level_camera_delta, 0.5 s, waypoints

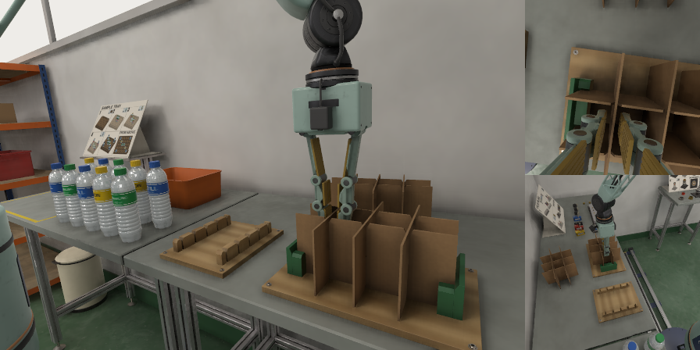R 123 202 540, 0 100 0, 83 0 -55, 20. Camera 325, -1 20 98, 100 7 0

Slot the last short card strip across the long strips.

R499450499500500500500
